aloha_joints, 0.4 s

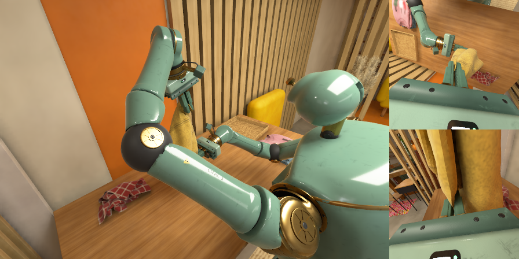R joints 57 4 -44 96 -113 61 -54, 492 164 1011, -1 99 -14, 100 1 0, 4. L joints 144 35 -90 79 -99 133 -172, 479 162 1241, 1 -28 -96, -2 96 -28, 5. Torso joints 231. Base. Camera 37 504 1477, 67 -55 -50, -66 -75 -6
[2.507, 0.613, -1.562, 1.381, -1.720, 2.320, -3.004, 0.05, 0.999, 0.068, -0.767, 1.669, -1.968, 1.067, -0.942, 0.03, 0.231, 0.000, 0.000, 0.000]

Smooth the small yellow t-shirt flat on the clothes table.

[2.564, 0.607, -1.657, 1.365, -1.623, 2.265, -2.979, 0.03, 0.989, 0.209, -0.691, 1.804, -1.915, 1.146, -0.928, 0.02, 0.230, 0.000, 0.000, 0.000]
